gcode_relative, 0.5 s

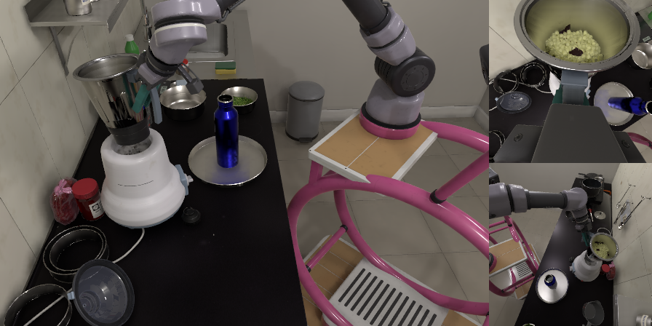R 551 561 374, 53 13 -84, 21 -98 -1, 18. Camera -117 950 831, 51 -56 -65, -74 -67 0

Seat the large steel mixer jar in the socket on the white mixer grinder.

G91 G1 X0.0 Y0.0 Z0.0 A0.0 B0.0 C0.0 S0.0
